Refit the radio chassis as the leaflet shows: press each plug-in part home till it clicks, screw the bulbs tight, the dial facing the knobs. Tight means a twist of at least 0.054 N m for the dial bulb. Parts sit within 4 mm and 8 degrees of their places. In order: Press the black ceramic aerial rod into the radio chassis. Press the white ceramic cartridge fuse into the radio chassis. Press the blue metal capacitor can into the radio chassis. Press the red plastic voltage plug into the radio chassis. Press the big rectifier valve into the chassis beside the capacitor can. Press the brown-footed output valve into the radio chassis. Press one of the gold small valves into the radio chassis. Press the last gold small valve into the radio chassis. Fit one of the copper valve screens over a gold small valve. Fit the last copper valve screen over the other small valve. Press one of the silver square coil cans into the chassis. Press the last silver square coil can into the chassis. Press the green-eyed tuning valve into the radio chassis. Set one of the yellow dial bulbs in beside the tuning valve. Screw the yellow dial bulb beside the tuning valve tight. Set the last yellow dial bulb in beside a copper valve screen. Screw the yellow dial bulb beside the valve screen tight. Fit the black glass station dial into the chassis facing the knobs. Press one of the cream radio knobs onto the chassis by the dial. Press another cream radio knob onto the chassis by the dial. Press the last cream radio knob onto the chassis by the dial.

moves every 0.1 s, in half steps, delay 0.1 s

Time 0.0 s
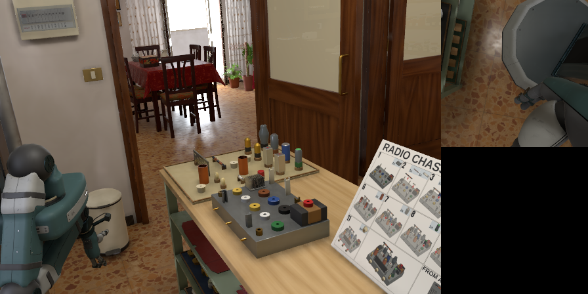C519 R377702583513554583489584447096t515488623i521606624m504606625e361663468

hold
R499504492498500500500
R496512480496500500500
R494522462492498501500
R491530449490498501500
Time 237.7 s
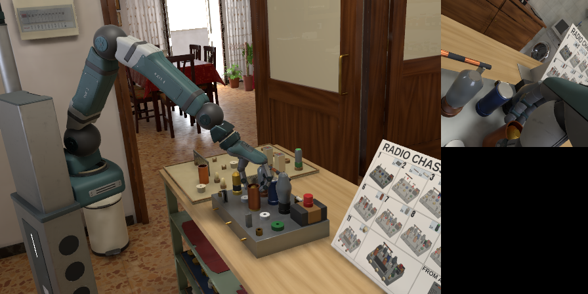C519 R518622520500600498594500467025t514524624i521560625m504567625e423516552

R498506499
R500506500
R500504500
R500502500
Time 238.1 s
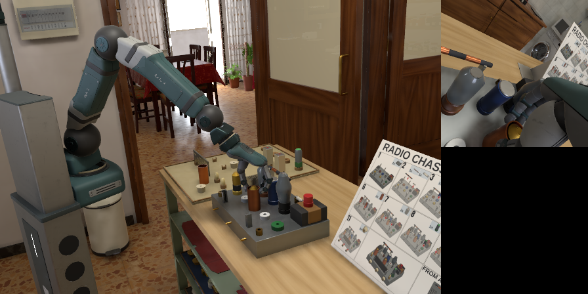C519 R518623520500600498594499467025t514524624i521560625m504567625e424517551

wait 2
R500502500
R500504500
R500506500
hold
R500508500
R502510501
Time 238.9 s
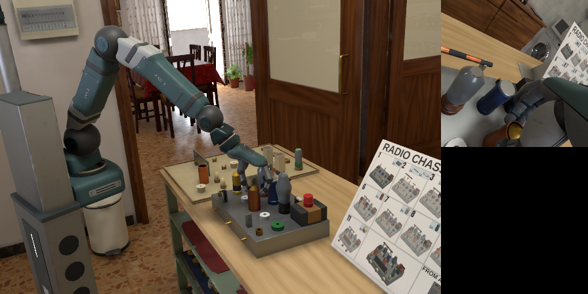C519 R518623520500600498594499467025t514524624i521560625m504567625e424517551

hold
R499510502t502515496i499496498
hold
R500510500
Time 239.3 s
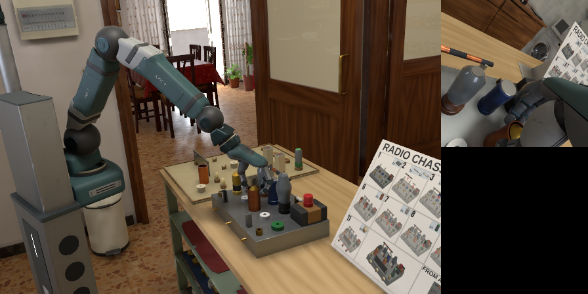C519 R517624520500600498594499467020t516527623i521558624m504567625e424517551

Rt499511498i500495499m501491498
R498506499t498509498
Rt497509498i500495499m500490497
Rt497510498i500496499m500490497
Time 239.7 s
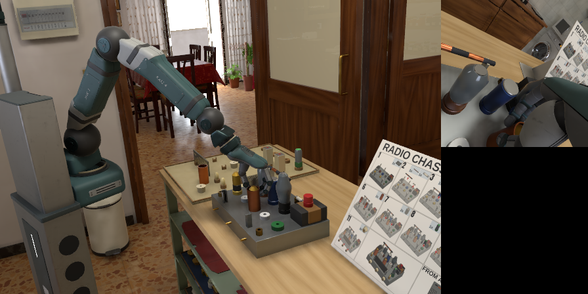C519 R518625520500600498594499467015t517530623i520554623m505566625e425517551

hold
Rm500489496
Rt499510497i500497499m499492498
hold
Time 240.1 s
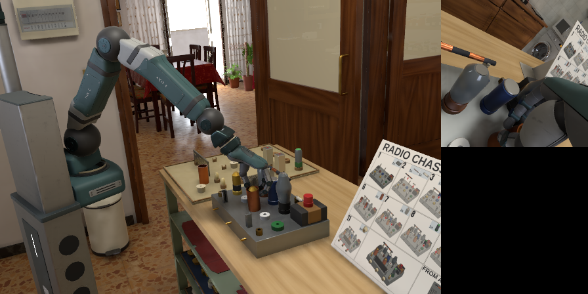C519 R518625520500600498594499467008t518534623i520551623m505564625e425517551

R498500499
Ri500498499m501492498
R498500499
Rt498506498i500497499
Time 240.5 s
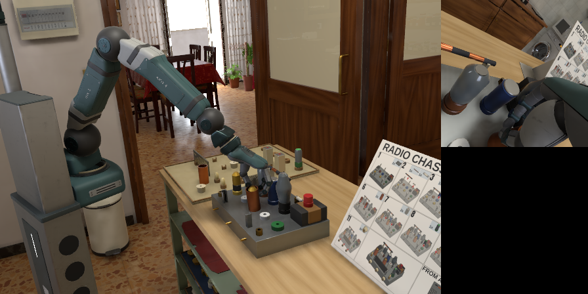C519 R518625520500600498594499467004t519537622i521550622m504563625e425517551

Rt498505498i500499500m500494498
Rt497495501i500510503m499502500
Rt496481503i500519503m499511500
Rt496475503i500524502m500517500
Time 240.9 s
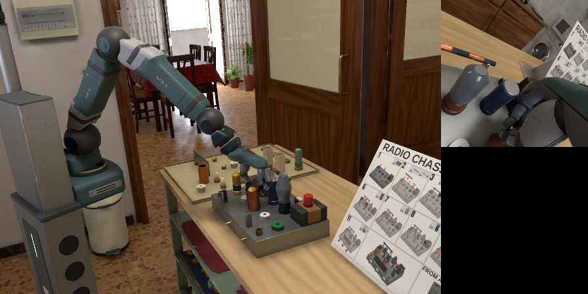C519 R518625520500600498594500467014t518533623i521559625m504566625e425517551

Rt497476502i500522501m500516500
Rt499488500
Rt500496500
Rm500501500
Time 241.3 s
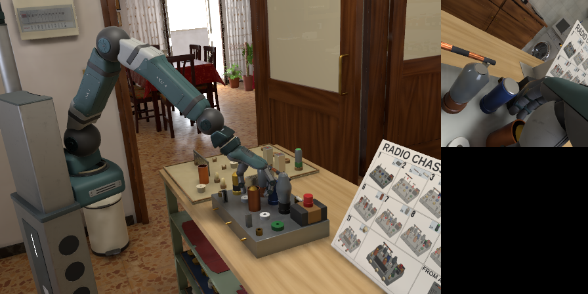C519 R518625520500600498594500467054t515512624i521581626m504582625e425517551

Rt500501500
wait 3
R500488500
R500472497502502501500
R497454498
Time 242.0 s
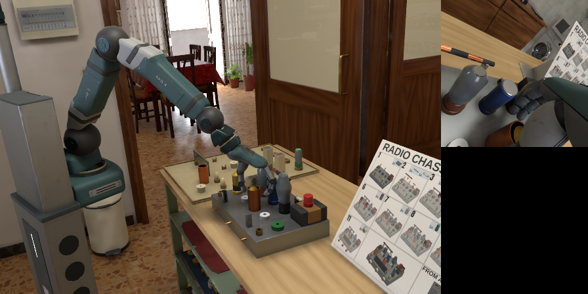C519 R518622520500600499594500467054t515512624i521581626m504582625e423517552

R496440502503502500500
R488432516
R479434534502498501500
R467458557502492501500
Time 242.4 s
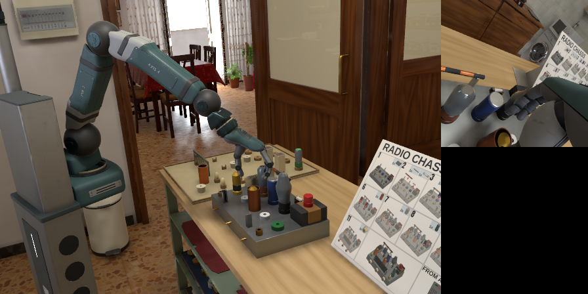C519 R515609523500600500594500466054t515512624i521581626m504582625e415512555

R458486576500488500500
R454498585500486500500
R456498586502484501500
R458498590502484501500
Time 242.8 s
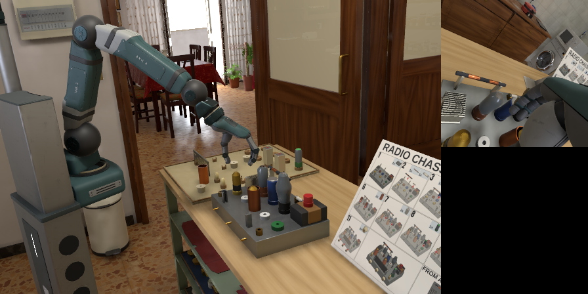C519 R505606540500600500597500476054t515512624i521581626m504582625e404508562

R457500592502482501500
R454500592502480501500
R452498591502480501500
R454498590502480501500
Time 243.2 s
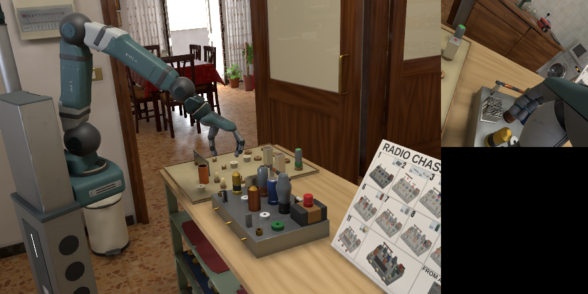C519 R495606558500600500599500490054t515512624i521581626m504582625e393505566

R454500592502478501500
R454502592502476501500
R454504592502476501500
R454506590502476501500
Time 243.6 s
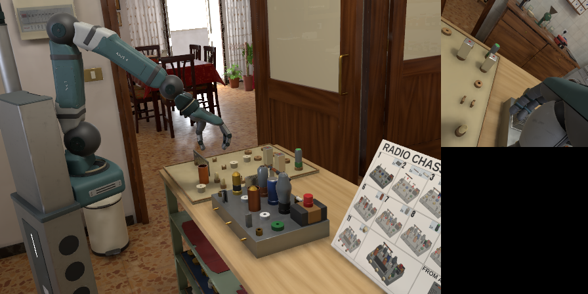C519 R485606577500600500600500507054t515512624i521581626m504582625e384505567

R453514587502474501500
R455534581502476501500
R464554572502480501500
R477566553502486501500
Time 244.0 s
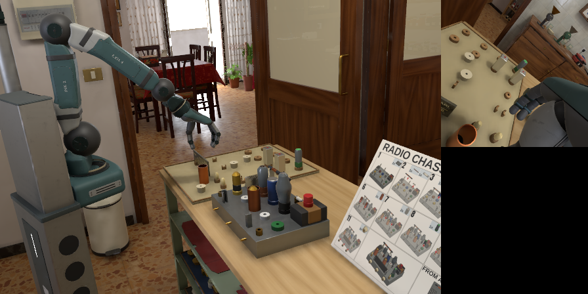C519 R476613592500600499597500523054t515512624i521581626m504582625e383505567

R490566532502492501500
R497554515
R498538506
R498520503
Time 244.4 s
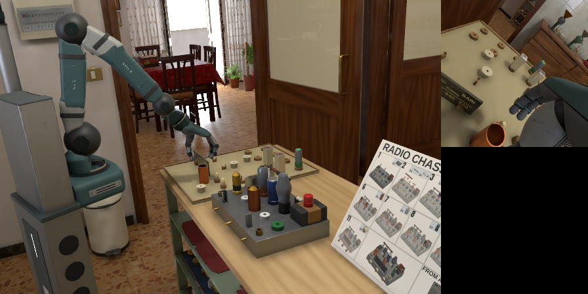C519 R475625596499600500596501527054t515512624i521581626m504582625e393506569

hold
hold
hold
R503506502
R505514503
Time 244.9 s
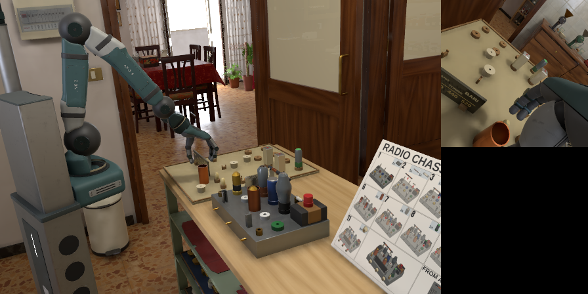C519 R475626596499600500596501527054t515512624i521581626m504582625e394506570

R503518502
R502518501
R500516500
R500516500
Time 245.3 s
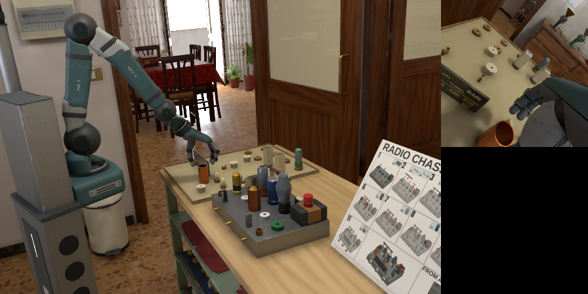C519 R475629597499600500596501527054t515512624i521581626m504582625e398506571

R498516499
R500516500
R500510500
hold
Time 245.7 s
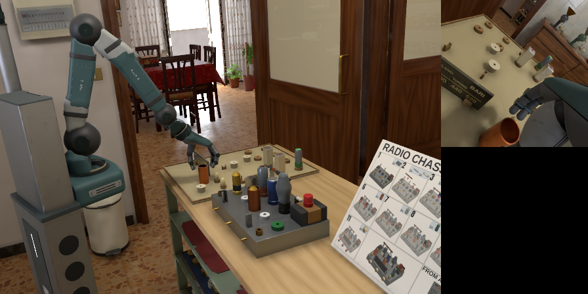C519 R475633597499600500596501527054t515512624i521581626m504582625e401507572

hold
Rt500505500i500495500m500495500
hold
Rt500505500i500495500m500495500
Rt500504500i500494500m500495500
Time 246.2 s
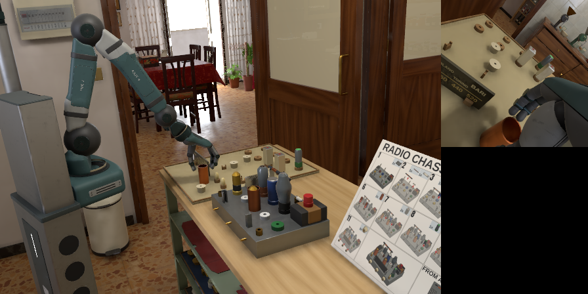C519 R475633597499600500596501527046t515516624i521577626m504577625e401507572

Rt500504500i500494500m500495500
Rt500504500i500494500m500495500
Rt500504500i500494500m500495500
Rt500504500i500494500m500495500
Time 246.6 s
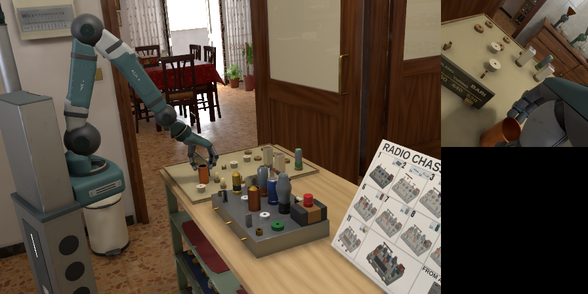C519 R475633597499600500596501527035t515521624i521570626m504571625e401507572

Rt500501500i500499500m500495500
Rt500499500m500495500
Rt500502499i500497499m500501500
Rt500507499i500494499m500500499
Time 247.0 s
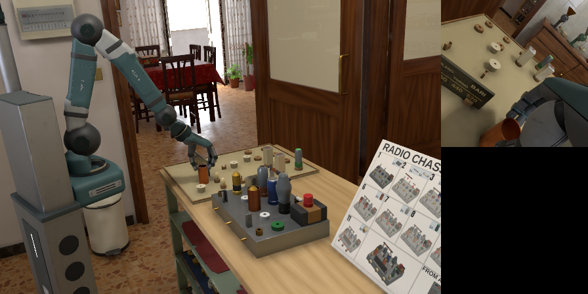C519 R475633597499600500596501527032t515520625i521568626m504567625e401507572

Rt501512498i500492498m500499499
Rt501514498i500490498m500496499
Rt501511498i500493498
R500498500t501508498m500497499
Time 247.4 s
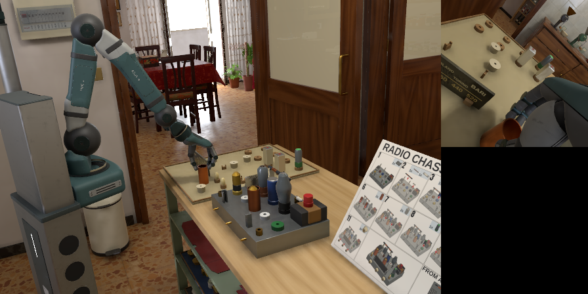C519 R475633597499600500596501527028t515523624i521566626m504567625e401507572

R500486500
R500472500
R500454500i500495499
R500440500
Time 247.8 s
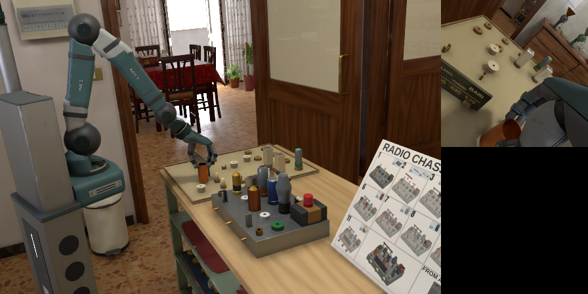C519 R475629597499600500596501527029t515522624i521565625m504567625e395506570

R500426500500498500500
R500416500
R506412492500502500500
R513416478500508500500t501510498i499493498
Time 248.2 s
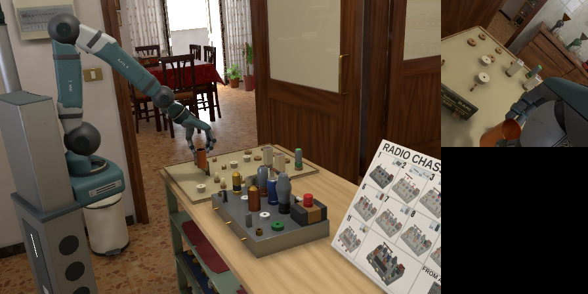C519 R475612597500600500596500527029t515523624i522566626m504567625e380505566

R526432460500514500500
R538450443500518500500t501512498i499492498m500497499
R545470429500520500500
R548486419498522499500
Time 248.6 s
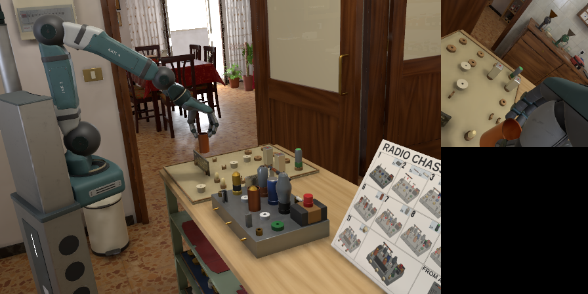C519 R482599587500600500599500516028t515523624i521565625m504567625e377505566

R548496414498522499500m501496499
R548498414500522500500
R548502414500522500500
R548504411498520499500
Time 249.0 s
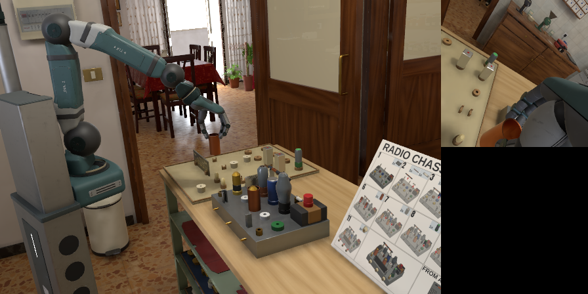C519 R492597571500600500600500500028t515523624i521566626m504567625e386505567

R547504413498518499500
R545504416498518499500
R539504427498514499500
R531506439498512499500
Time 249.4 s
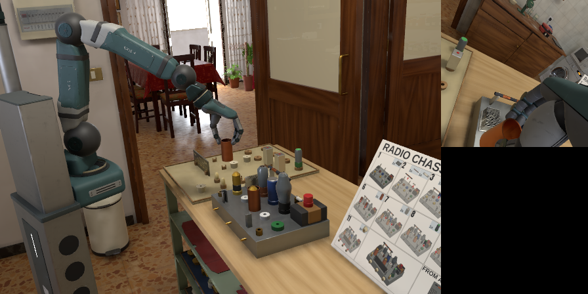C519 R502598554500600500599500486028t515523624i521565626m504567625e396506565

R519514459
R509522477500504500500
R503516490
R501506496
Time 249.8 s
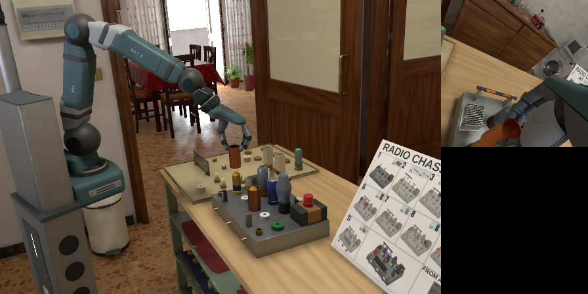C519 R506601547499600500598501481028t515523624i521565626m504567625e400507563

R498500499498500499500
hold
R500500500
R500502500
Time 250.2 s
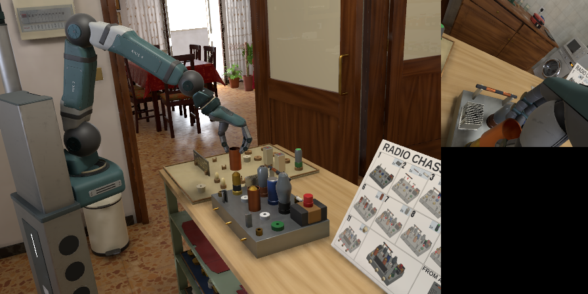C519 R506601547500600500598500481028t515523624i521565626m504567625e400507563

R499504502
R499504502
R499506502502502501500
R499508502
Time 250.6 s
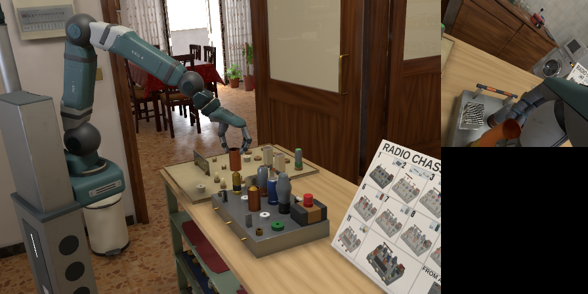C519 R505602547500600500598500481028t515523624i521565626m504567625e401507563

R500508500
R500508500
R498508499
R500510500
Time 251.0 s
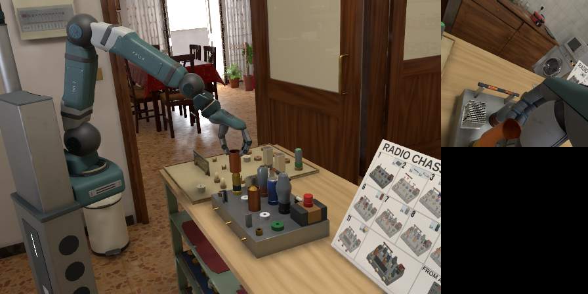C519 R505604547499600501598501480028t515523624i521565626m504567625e401507563

R500510500
R500508500
R499508502
R499510502
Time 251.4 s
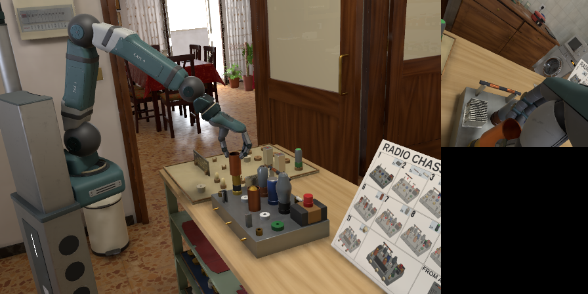C519 R505606547500600501598501480028t515523624i521565626m504567625e403507563

R500510500
R500510500
R500510500
R500508500
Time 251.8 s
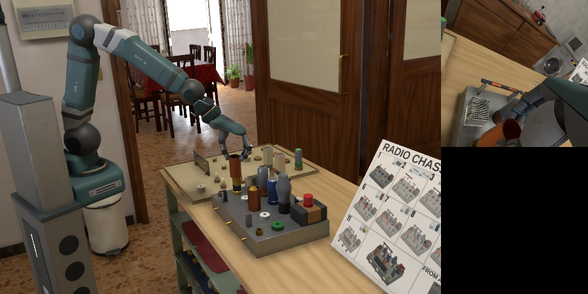C519 R505608547500600501598501480028t515523624i521565626m504567625e404508563

R501508498
R501508498
R500510500
R500510500
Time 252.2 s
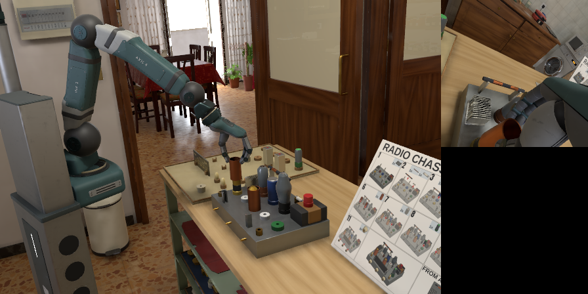C519 R505610547499600501598501480028t515523624i521565626m504567625e405508562

R500508500
R500508500
R500508500
R500508500
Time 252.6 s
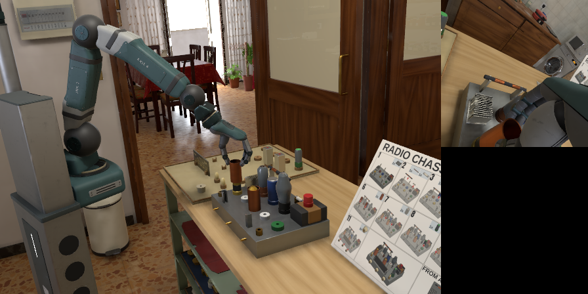C519 R505612547500600501598501480028t515523624i521565626m504567625e406508562

R500508500
R500510500
R500510500
R498508499
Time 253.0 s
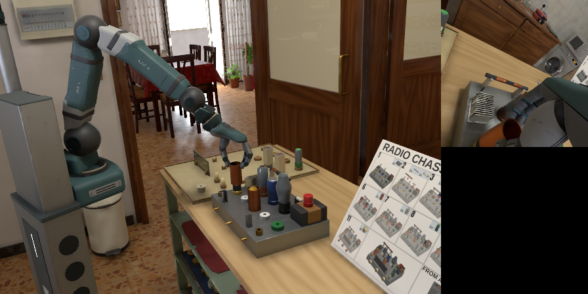C519 R505614547500600501598501480028t515523624i521565626m504567625e407509562

R498508499
hold
hold
Rt502512498
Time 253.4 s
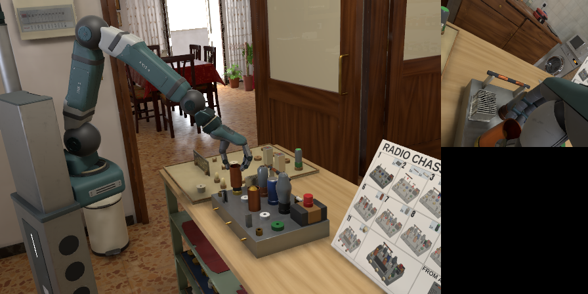C519 R505616547500600500598501480028t515523624i521565626m504567625e408509562

hold
hold
R500504503
R500508503
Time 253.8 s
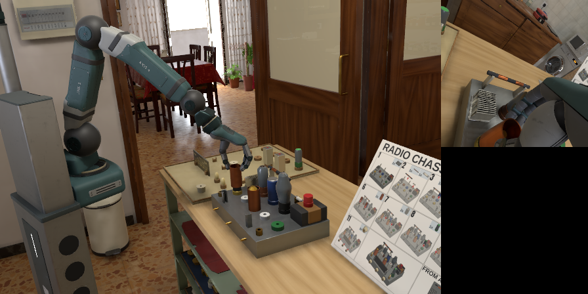C519 R505616547500600500598500480028t516523624i521566626m504567625e408509562

R502508501
R502506501
R500506500
R499508502
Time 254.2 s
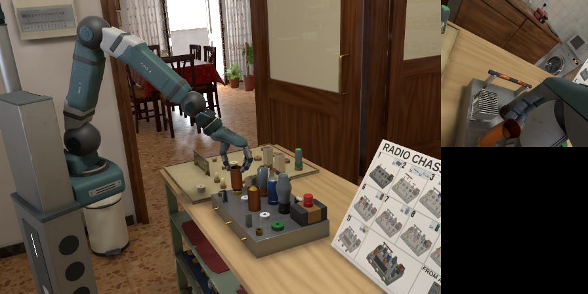C519 R505617547500600501598501481028t516523624i521566626m504567625e409509562

R500508500
R500506500
R500506500
R500506500
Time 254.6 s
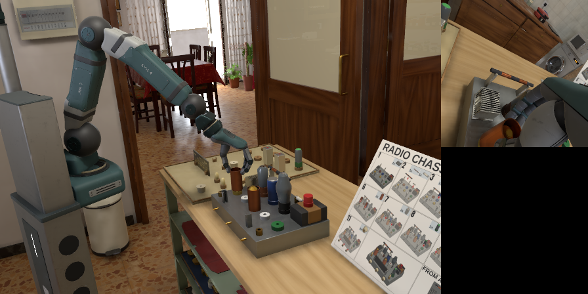C519 R505619547500600501598501480028t516523624i521566626m504567625e410510561

R500506500
R500506500
R498506499
R498508499
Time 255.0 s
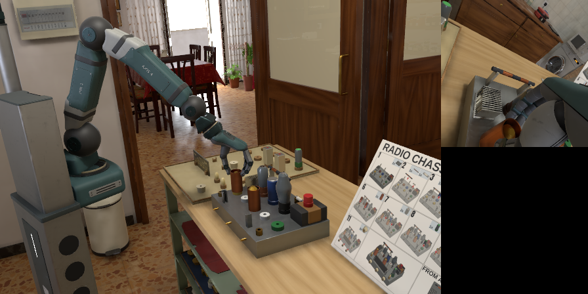C519 R505620547500600501598501481028t516523624i521566626m504567625e411510561

R500506500
R500506500
R500506500
R500506500
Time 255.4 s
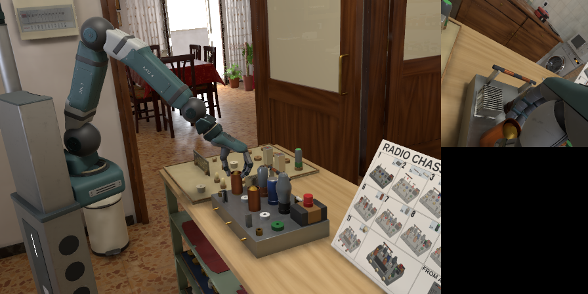C519 R505622547500600501598501480028t516523624i521566626m504567625e412510561

R500506500
R500506500
R500508500
R500500500t500511498
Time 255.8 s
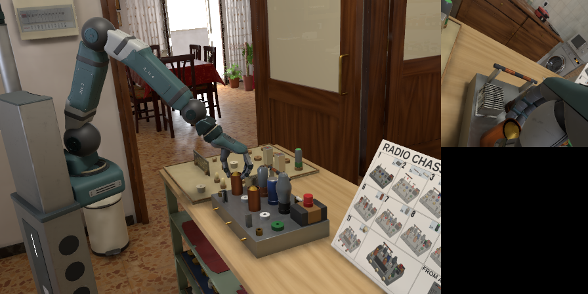C519 R505623547500600501598500480028t516523624i521565626m504567625e413510561

hold
hold
hold
hold
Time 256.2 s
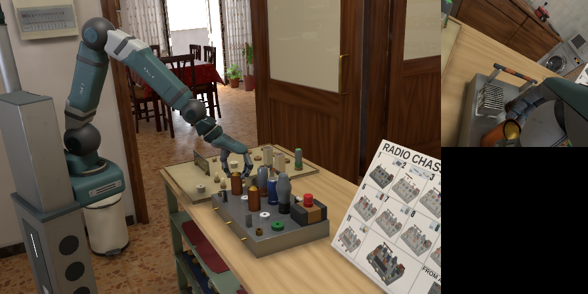C519 R505622547500600501598501480028t516523624i521565625m504567625e412510561

hold
Rt500511498i500493498
Rt500505499i500497499m500498499
Rt500499500i500501500m500501500
Rt500497500i500503500m500503500
Rt500496500i500505500m500505500
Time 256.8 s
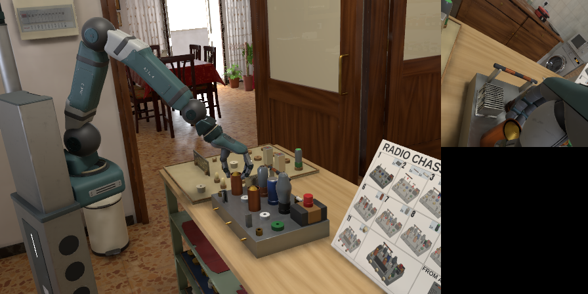C519 R505622547500600501598501480032t515521625i521567626m504568625e412510561

Rt500490500i500514500m500511500
Rt500493500i500512500
Rt500497500i500507500
hold
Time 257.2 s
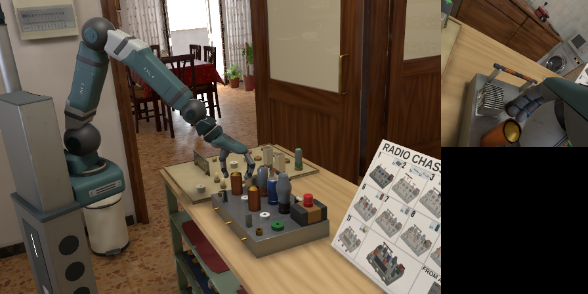C519 R505622547500600501598501480050t515514625i521579626m504579625e412510561

hold
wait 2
R500484500
R499466502
R496448499498500499500
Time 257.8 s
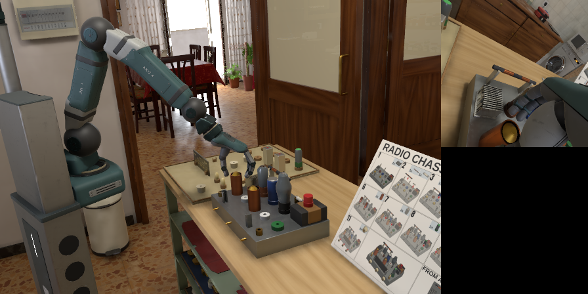C519 R505619547500600501598500480050t515514625i521579626m504579625e410509561

R493436493
R484444467500508500500
R472460439500516500500
R463480420500520500500
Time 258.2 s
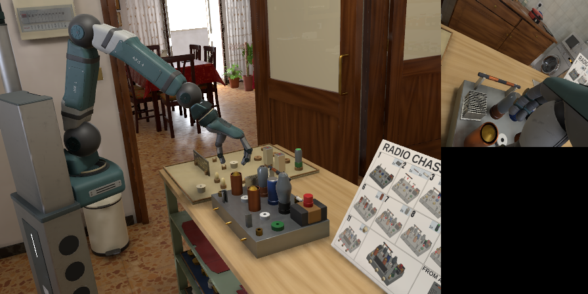C519 R502608540500600500597500475050t515514625i521579626m504579625e401507562

R456494410500522500500
R452500405500524500500
R452500402499524502500
R453500400499524502500
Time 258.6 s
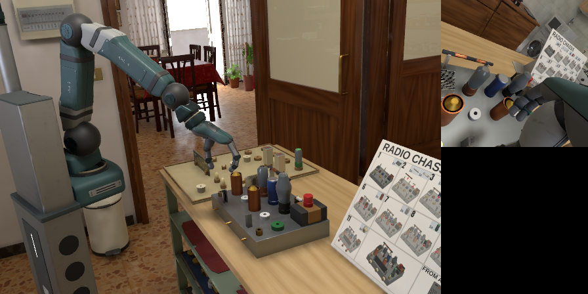C519 R492607522500600500591500459050t515514625i521579626m504579625e397506560

R455500402499524502500
R455500402500524500500
R454498399498524499500
R454500399497524500500
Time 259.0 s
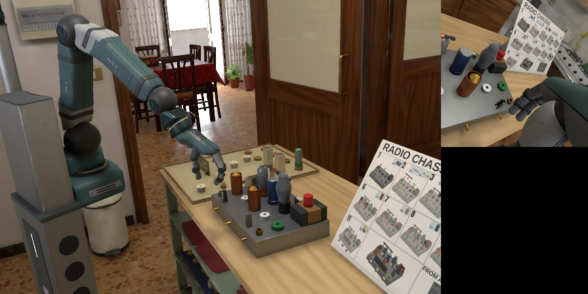C519 R483606502501600500582500443050t515514625i521579626m504579625e396506558

R453502403499524502500
R456502413499520502500
R462502426499516502500
R469502444498512499500
